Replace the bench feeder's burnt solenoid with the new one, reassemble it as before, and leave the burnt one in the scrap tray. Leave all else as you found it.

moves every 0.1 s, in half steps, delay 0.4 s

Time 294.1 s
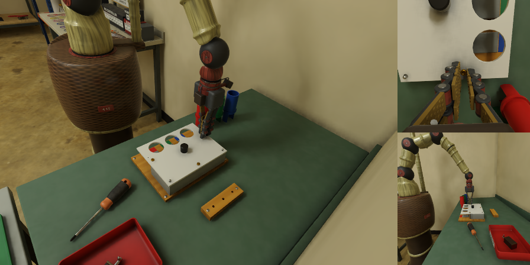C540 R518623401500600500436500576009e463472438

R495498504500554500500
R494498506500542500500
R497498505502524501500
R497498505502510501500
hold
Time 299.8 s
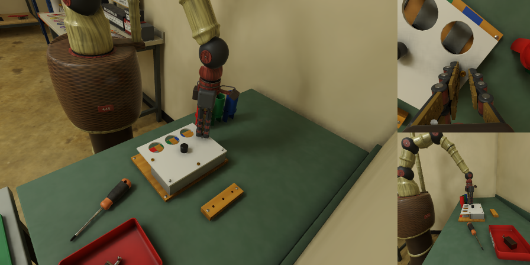C540 R517621401500600501520499598015e462471438

R499456590502428501540
R498470599502420501536
R498480592502426501500
R500486574502440501500
R498502547502462501500
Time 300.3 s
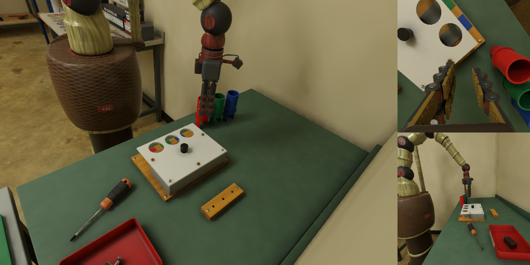C540 R517602411501600500492500600032e453458449

R496514524503480499500
R496512509503492499500
hold
hold
hold
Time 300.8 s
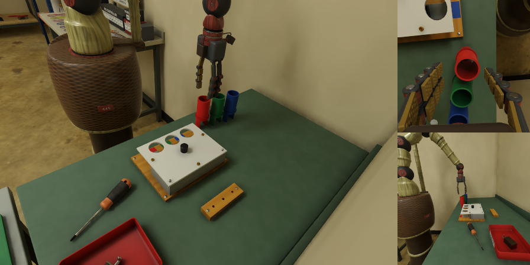C540 R518598432500600499438501578068e450453460

hold
R499514502
R499532502
R496548502
R496552502500500500468
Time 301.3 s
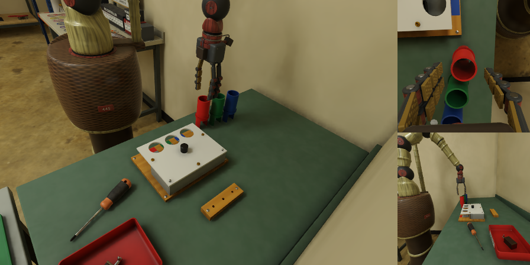C540 R518600433500600501435500576068e451454460

R496542502
R497524501
R497508501
hold
hold
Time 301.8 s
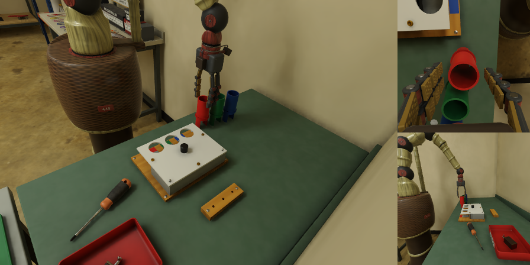C540 R518610433499600501435499576068e457459457

hold
hold
hold
hold
hold
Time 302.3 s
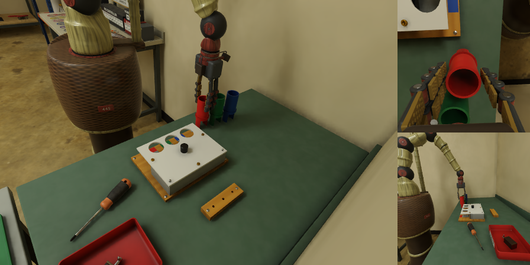C540 R517613433500600501435499576051e458461457

hold
R497476501
R497452501
R496424500
R491412496
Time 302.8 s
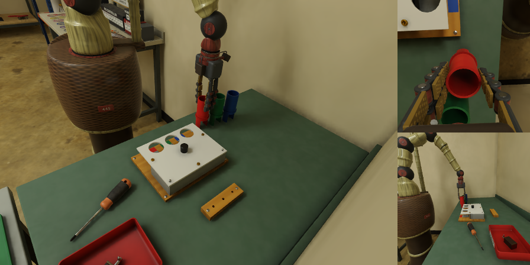C540 R518613433500600501435499576047e459461457

R483420482
R472438465
R456462443
R444478428
R438486419
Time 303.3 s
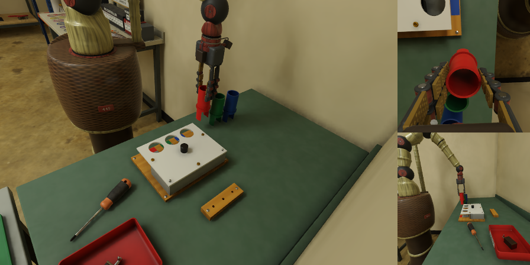C540 R517599433501600500435500576047e450453460

R434488417
R433490419
R433492419
R434492417
R434492417
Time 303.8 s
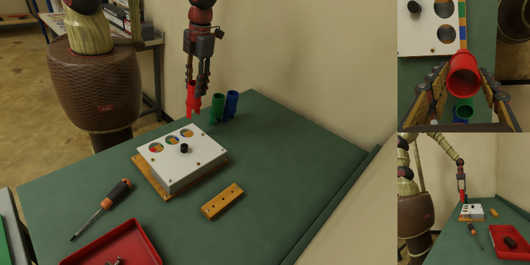C540 R505590417501600501435499576047e440449456

R438492422
R445494431
R459506450
R473522468
R486532484
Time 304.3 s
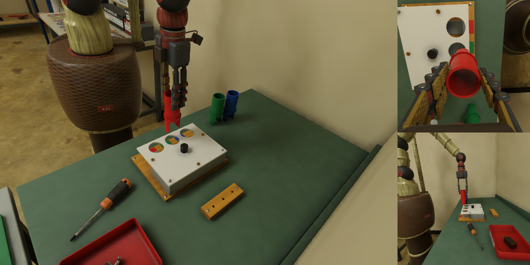C540 R488588394501600501435499576047e433448447

R493532496
R496520502
hold
hold
R497496501
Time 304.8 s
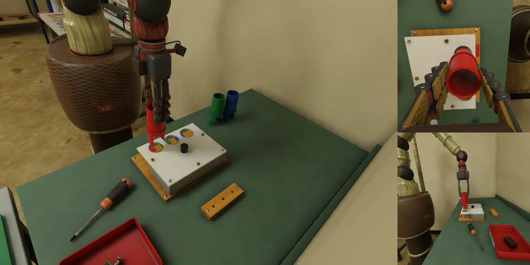C540 R479592381500600501435499576047e432451440

hold
R498498499
hold
hold
hold
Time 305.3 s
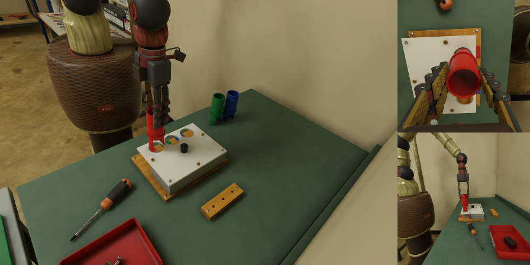C540 R479595381500600500435500576047e433452439

R496502502
R494508501
R496512500
R497512501
R499514502
R498516503
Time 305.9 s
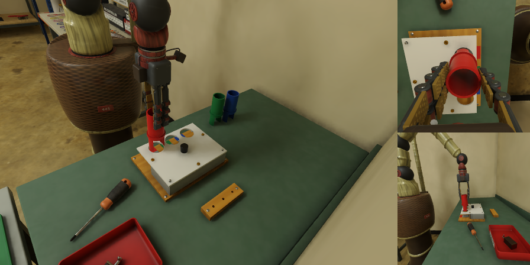C540 R479596381500600500435499576047e433452439

R496522502
R497526501
R497528501
R496526502
R496520502
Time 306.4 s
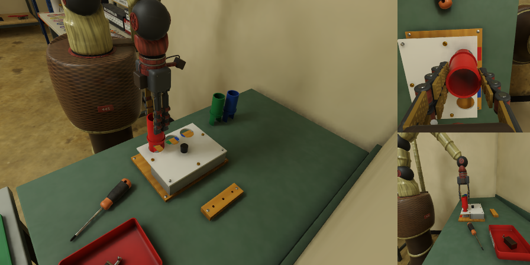C540 R479601381500600501435499576047e435454436

R496512502
R496506502
hold
R497496501
hold
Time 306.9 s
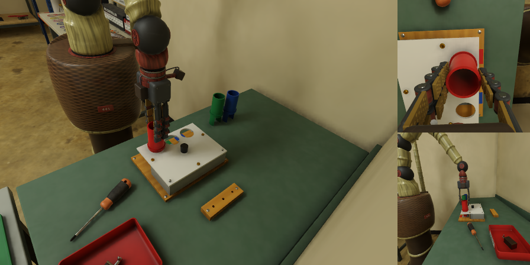C540 R479609381500600501435499576047e437458433

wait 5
R496498502
R496500502
R497504501
R499510502
R499516502
R496520502
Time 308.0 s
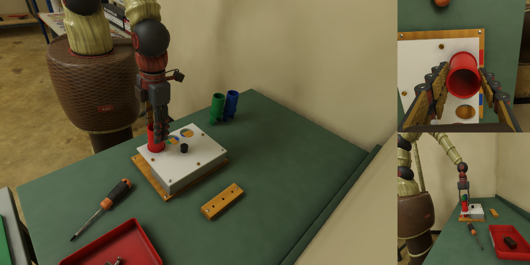C540 R478610381500600501435499576047e438459432

R496522502
hold
R496512502
R496504502
R496498502
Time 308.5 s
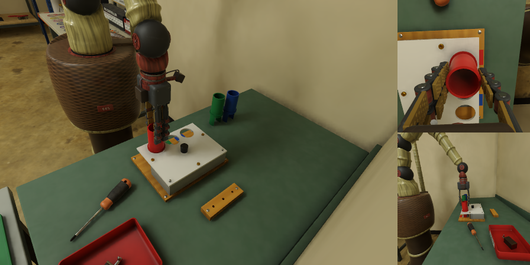C540 R478610381500600501435499576047e438460432

R496492502
hold
hold
R496494502
hold
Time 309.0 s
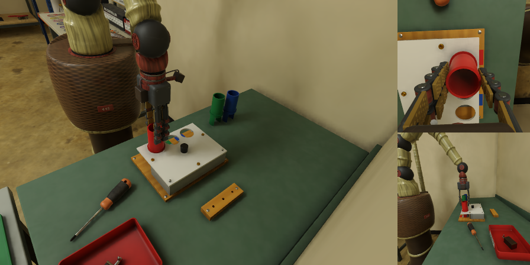C540 R478610381500600501435499576047e438459432

hold
hold
R496494502500498500520
R497492501
hold
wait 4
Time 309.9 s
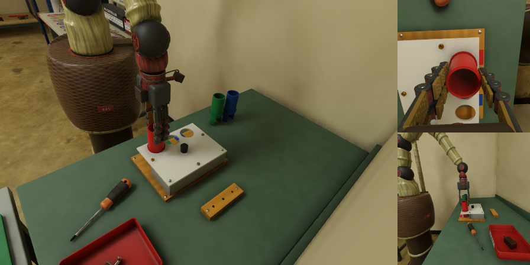C540 R478610381500600501435499576048e438459432

hold
hold
hold
R496476502
R496452502
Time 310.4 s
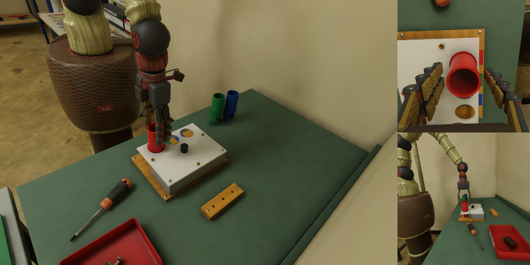C540 R478610381499600501435499576067e438459432

R499428502
R503418507
R514426516
R524446530
R542470546
R554490561
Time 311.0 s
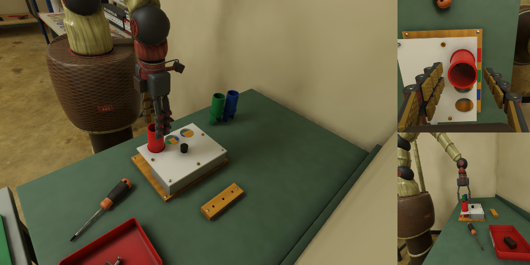C540 R478601381500600500435500576067e434454437

R561502571
R564506575501500498500
R564508577
R564508577
R565508576
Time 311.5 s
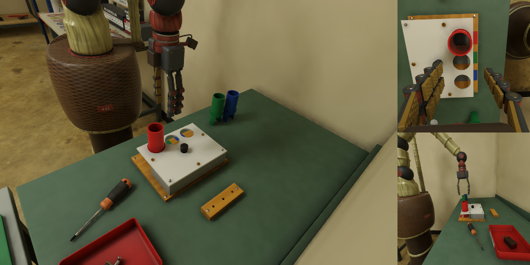C540 R488589391499600500435499576067e434449446

R565508576
R565508576501502498500
R567508574
R565508576
R564508575
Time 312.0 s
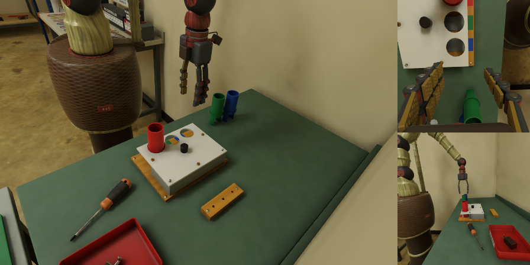C540 R506592412499600500435499576067e443451453

R556508565
R547508552
R529512533
R512516518
R501512506
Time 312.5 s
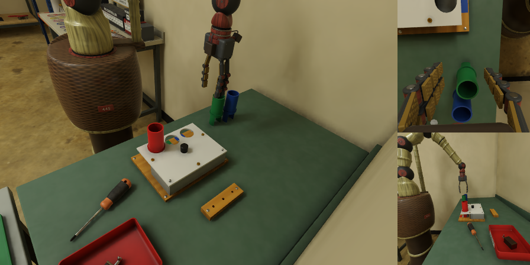C540 R525595432499600500435499576067e454454460

R499502502
hold
hold
R499514502
R499534502
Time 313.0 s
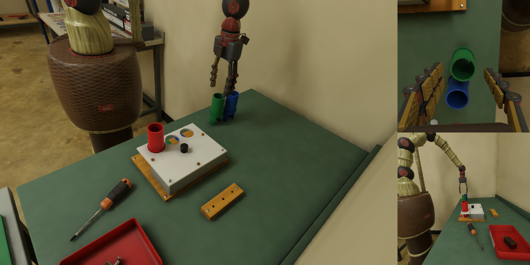C540 R532599440499600500435499576067e460458462

R497550501
R496554502500500500468
R496542502
R496524502
R496508500
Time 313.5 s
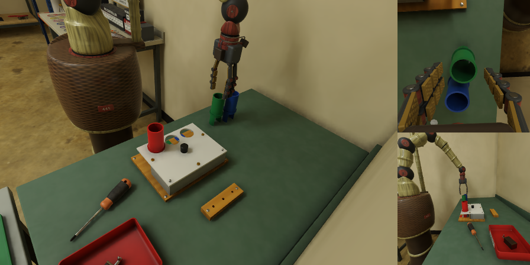C540 R533603441500600501435499576067e462460462

R494500501
hold
hold
hold
hold
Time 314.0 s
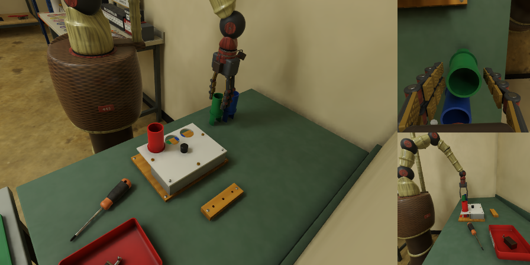C540 R533614441499600501435499576062e467465460

R497476501
R497452501
R496426500
R492412495
R485418483
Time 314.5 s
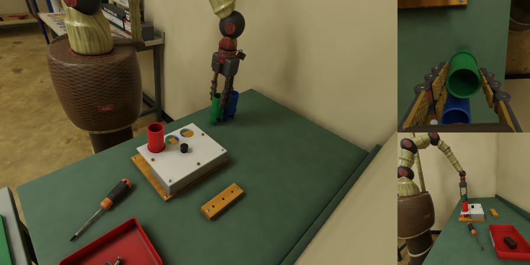C540 R533613441499600501435499576048e467465460

R471438467
R454460446
R442474431
R432486425
R430490424
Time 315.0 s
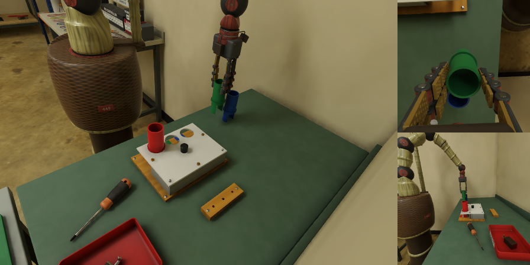C540 R531596439500600500435500576047e457456462

R430490424
R430490424
R431490422
R431490422
R433490426
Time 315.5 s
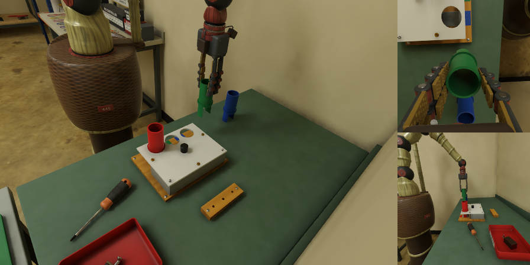C540 R516590421500600501435499576047e446451456

R441494433
R456506450
R470518469
R485530486
R495532497
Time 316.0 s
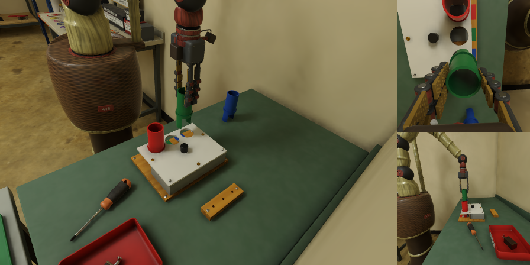C540 R497588399500600501435499576047e437449449

R497520501
hold
hold
hold
R496502502
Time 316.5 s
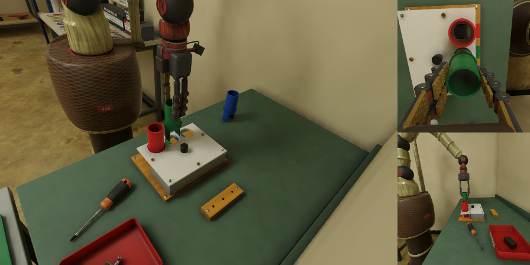C540 R491595391499600501435499576047e438452443

R498508503
R498512503
R497512501
R497514501
R496516502
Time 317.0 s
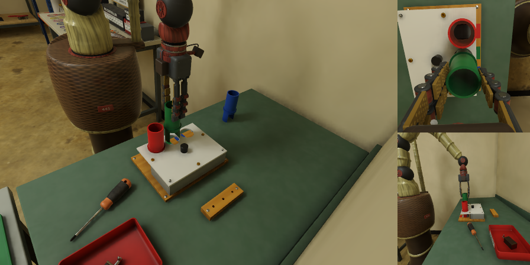C540 R491596391500600500435499576047e438452443

R496522502
R496526502
R497528501
R497528501
R497520501
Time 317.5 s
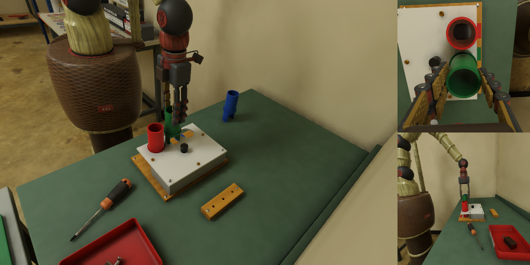C540 R491601392499600501435499576047e440454441

R496512502
R496504502
hold
hold
R497500501
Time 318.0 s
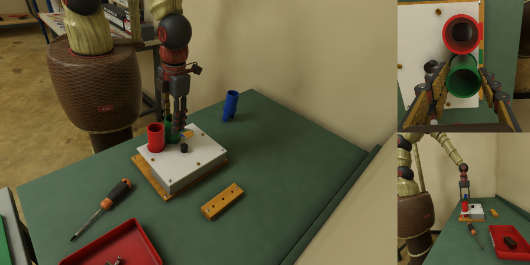C540 R491609391499600501435499576047e443458438

R497502501
R497506501
R497510501
R496516502
R496520502
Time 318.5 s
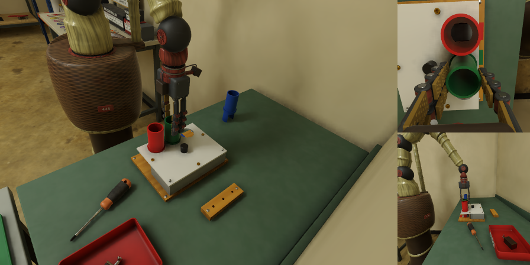C540 R491610392500600501435499576047e444459437

R496522502
R496520502
R496512502
R496504502
R496498502
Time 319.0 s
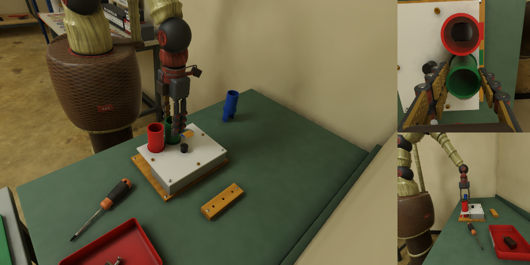C540 R491610392499600501435499576047e444460437

R496492502
hold
R496490502
hold
hold
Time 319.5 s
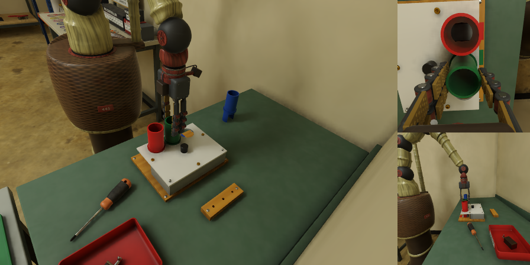C540 R491610392499600501435499576047e444460437

R496496502
hold
hold
hold
R497496501
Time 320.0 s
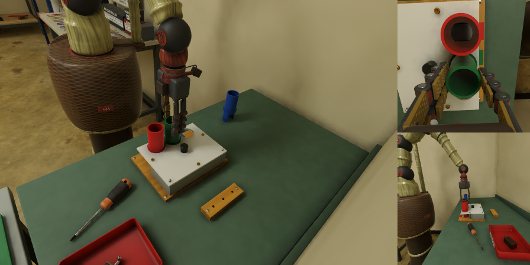C540 R491610392500600501435499576047e444459437

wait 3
R497494501500498500520
R496492502
hold
hold
R497496501
hold
hold
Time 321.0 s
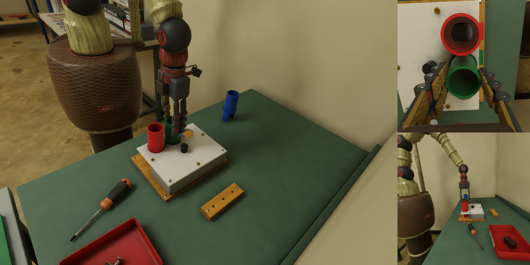C540 R491610392500600501435499576050e444459437

hold
hold
R496476502
R498452503
R499428502
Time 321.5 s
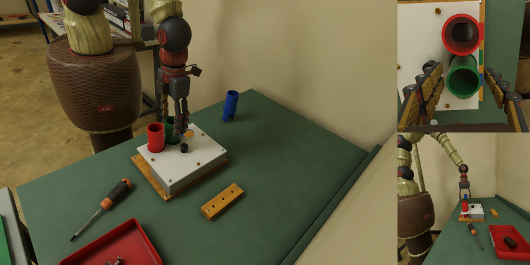C540 R491610392499600501435499576067e444459437

R501418506
R512426515
R525446528500500500500
R546470544
R557490559
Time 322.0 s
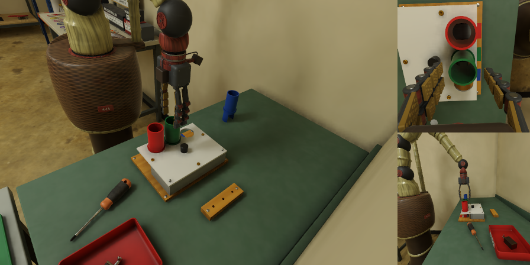C540 R491599392500600500435500576067e440454441

R565500568
R569506571
R568508572
R568508572
R569506571
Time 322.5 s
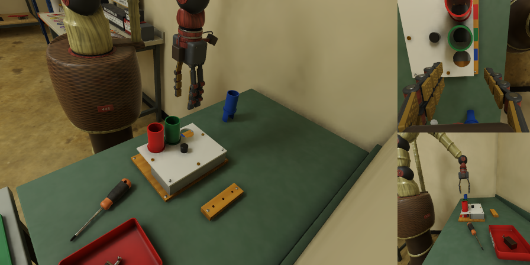C540 R502590403499600500435500576067e439450449

R569508573
R569508573
R569508573
R569508571
R567508570
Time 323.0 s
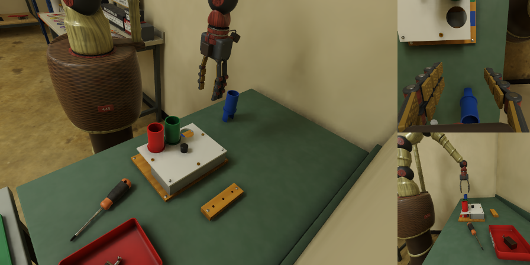C540 R522592423499600500435500576067e450453456

R560506562
R547506552
R529514533
R512518515
R501512506501502498500
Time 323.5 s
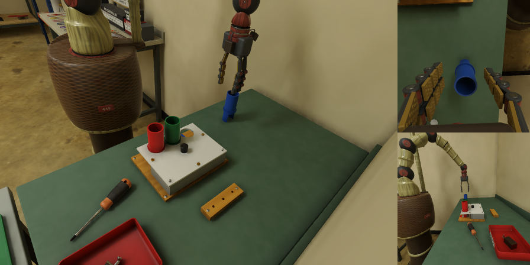C540 R541595442499600500435499576067e462459463

hold
hold
R497496501
R497500501
R497514501
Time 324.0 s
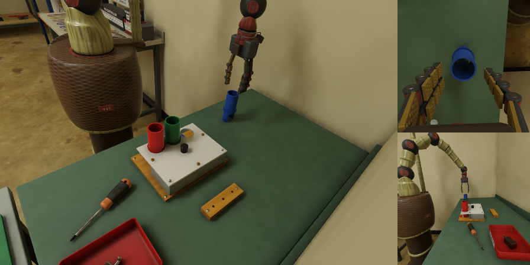C540 R548599448499600500435499576067e468463465

R497532501
R500548500
R500552500501500498468
R496542502
R494524501498500499500
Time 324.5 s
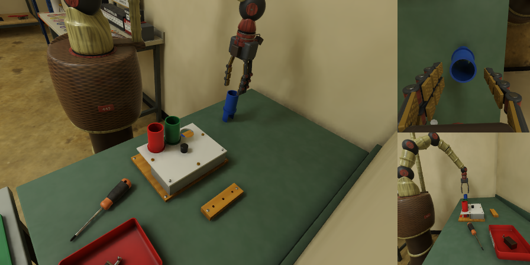C540 R547602448499600501435499576067e469464465

R494508501
R496500502
hold
hold
hold
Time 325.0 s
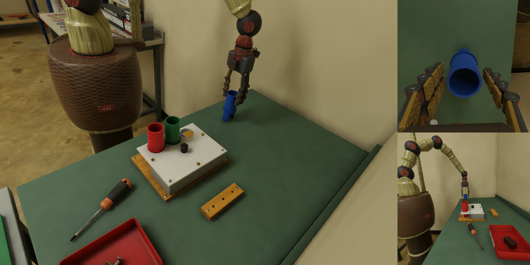C540 R548613448500600500435499576061e474470464

hold
R497476501
R497452501
R496424500
R491412496
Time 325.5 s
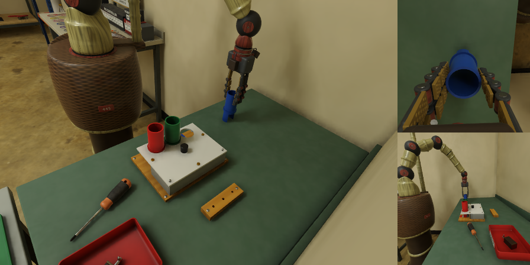C540 R548613448500600500435499576048e475470464

R480420483
R468438468
R450460451
R439476437
R429486430
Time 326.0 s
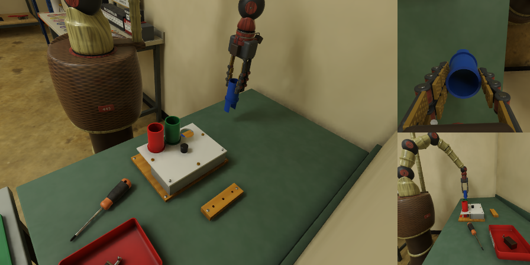C540 R547597447500600500435500576047e468462465

R425488428
R425490428
R425490428
R425490428
R428490427
